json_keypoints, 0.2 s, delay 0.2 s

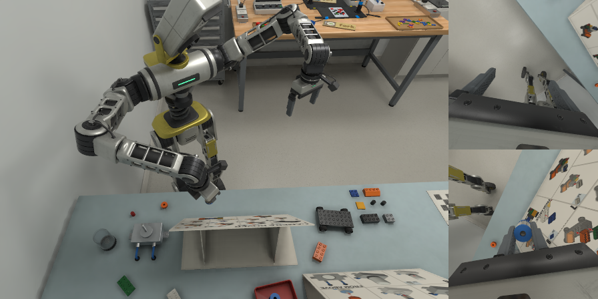R 502 -148 205, -4 22 -97, 98 19 0, 30. L 447 298 344, 0 0 -100, 0 -100 0, 110. Base. Camera 880 -327 958, -53 34 -77, 55 83 -1
{"right": {"points": [507.4, -174.5, 321.4, 477.6, -152.5, 204.5, 527.0, -143.1, 204.5]}, "left": {"points": [447.3, 298.0, 464.2, 447.2, 233.1, 344.1, 447.2, 363.1, 344.2]}, "base": [0.0, 0.0, 0.000]}

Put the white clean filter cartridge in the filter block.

{"right": {"points": [507.8, -174.1, 321.4, 483.8, -151.2, 204.5, 521.3, -144.1, 204.5]}, "left": {"points": [447.2, 298.4, 463.8, 447.3, 233.4, 343.8, 447.3, 363.4, 343.8]}, "base": [-55.0, 6.0, -0.193]}
